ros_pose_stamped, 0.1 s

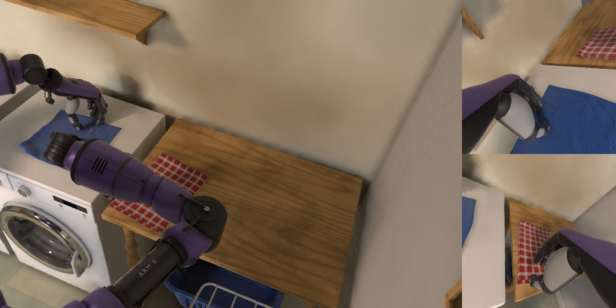R 711 -111 80, 0 0 -100, 79 -62 0, 41, tips 26 49 218, 37 115 219, 7 116 219, -22 116 213, -48 120 191. L 991 225 58, -2 0 -100, -86 51 1, 49, tips 27 -44 218, 37 -119 219, 7 -119 219, -22 -121 213, -48 -124 191. Camera -43 -713 1222, 68 19 -70, 36 -93 9
right_pose: {position: {x: 0.7111, y: -0.1106, z: 0.0795}, orientation: {x: 0.899, y: 0.439, z: 0.000, w: 0.002}}
right_gripper: {position: 0.0405}
right_thumb: {thumb_x: 0.0262, thumb_y: 0.0485, thumb_z: 0.2176}
right_index: {index_x: 0.0365, index_y: 0.1150, index_z: 0.2194}
right_middle: {middle_x: 0.0068, middle_y: 0.1156, middle_z: 0.2193}
right_ring: {ring_x: -0.0219, ring_y: 0.1162, ring_z: 0.2130}
right_little: {little_x: -0.0480, little_y: 0.1195, little_z: 0.1911}
left_pose: {position: {x: 0.9911, y: 0.2251, z: 0.0581}, orientation: {x: 0.497, y: -0.868, z: -0.002, w: 0.008}}
left_gripper: {position: 0.0493}
left_thumb: {thumb_x: 0.0267, thumb_y: -0.0436, thumb_z: 0.2177}
left_index: {index_x: 0.0373, index_y: -0.1188, index_z: 0.2194}
left_middle: {middle_x: 0.0065, middle_y: -0.1193, middle_z: 0.2192}
left_ring: {ring_x: -0.0223, ring_y: -0.1211, ring_z: 0.2130}
left_little: {little_x: -0.0483, little_y: -0.1240, little_z: 0.1913}

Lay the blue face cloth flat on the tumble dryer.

right_pose: {position: {x: 0.7116, y: -0.1106, z: 0.0794}, orientation: {x: 0.899, y: 0.439, z: -0.001, w: 0.001}}
right_gripper: {position: 0.0407}
right_thumb: {thumb_x: 0.0266, thumb_y: 0.0484, thumb_z: 0.2181}
right_index: {index_x: 0.0363, index_y: 0.1150, index_z: 0.2194}
right_middle: {middle_x: 0.0068, middle_y: 0.1153, middle_z: 0.2193}
right_ring: {ring_x: -0.0219, ring_y: 0.1162, ring_z: 0.2134}
right_little: {little_x: -0.0480, little_y: 0.1196, little_z: 0.1911}
left_pose: {position: {x: 1.0062, y: 0.2179, z: 0.0547}, orientation: {x: 0.499, y: -0.866, z: 0.001, w: 0.001}}
left_gripper: {position: 0.0512}
left_thumb: {thumb_x: 0.0263, thumb_y: -0.0437, thumb_z: 0.2176}
left_index: {index_x: 0.0372, index_y: -0.1221, index_z: 0.2203}
left_middle: {middle_x: 0.0062, middle_y: -0.1214, middle_z: 0.2201}
left_little: {little_x: -0.0483, little_y: -0.1250, little_z: 0.1913}
